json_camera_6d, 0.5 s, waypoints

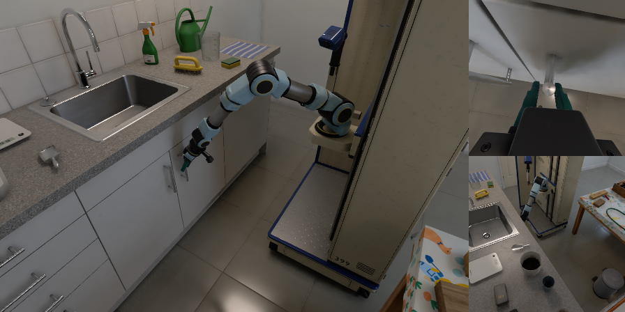R -237 54 1374, -41 55 72, 46 -56 69, 26. Camera 1502, -1 -78 -62
{"arm": {"position": [-0.237, 0.054, 1.374], "rotation": [-0.785, -0.619, 0.027, 0.464, -0.557, 0.689], "gripper": 0.026}}

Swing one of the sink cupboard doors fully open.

{"arm": {"position": [-0.238, 0.054, 1.374], "rotation": [-0.784, -0.621, 0.026, 0.463, -0.555, 0.691], "gripper": 0.000}}
